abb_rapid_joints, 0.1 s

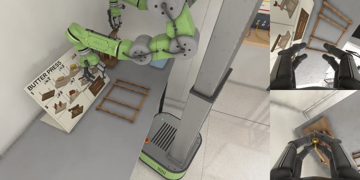R joints -6 36 24 40 137 124 -26, 649 -141 170, 0 0 -100, -98 20 0, 0, tips 18 -9 147, 18 7 146, -18 9 147, -18 -6 146. L joints 20 -30 85 45 66 -157 83, 376 308 160, -27 -7 -96, -78 -57 26, 46, tips 18 30 146, 18 -31 147, -18 -31 146, -18 31 146. Torso joints 810. Base. Camera -200 742 819, 41 -54 -74, -79 -61 0
T_ROB_R: MoveAbsJ [-5.6,35.7,23.8,40.3,136.8,123.9,-25.8], vmax, fine, tool0;
T_ROB_R: g_MoveTo 0.0;
T_ROB_R: Set_thumb [17.9,-8.6,146.9];
T_ROB_R: Set_index [18.4,6.9,146.4];
T_ROB_R: Set_middle [-18.4,9.4,146.6];
T_ROB_R: Set_ring [-18.4,-6.1,146.5];
T_ROB_L: MoveAbsJ [19.6,-29.9,85.1,45.1,66.4,-156.9,83.2], vmax, fine, tool0;
T_ROB_L: g_MoveTo 45.6;
T_ROB_L: Set_thumb [18.5,30.5,146.2];
T_ROB_L: Set_index [18.4,-31.2,146.9];
T_ROB_L: Set_middle [-18.4,-30.7,146.3];
T_ROB_L: Set_ring [-18.4,30.5,146.1];
Set_torso [810.4];
Set_base [0.0,0.0,0.0];

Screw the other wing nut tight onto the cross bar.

T_ROB_R: MoveAbsJ [-5.6,35.8,23.7,40.3,136.9,123.8,-25.4], vmax, fine, tool0;
T_ROB_R: g_MoveTo 1.5;
T_ROB_R: Set_thumb [17.9,-9.6,145.9];
T_ROB_R: Set_index [18.4,8.9,145.4];
T_ROB_R: Set_middle [-18.4,9.8,146.0];
T_ROB_R: Set_ring [-18.4,-7.1,145.5];
T_ROB_L: MoveAbsJ [19.6,-29.9,85.1,45.0,66.4,-156.9,83.2], vmax, fine, tool0;
T_ROB_L: g_MoveTo 45.7;
T_ROB_L: Set_thumb [18.5,30.6,146.2];
T_ROB_L: Set_index [18.4,-31.8,146.1];
T_ROB_L: Set_middle [-18.4,-30.8,146.3];
T_ROB_L: Set_ring [-18.4,30.7,146.1];
Set_base [-0.1,0.0,0.0];
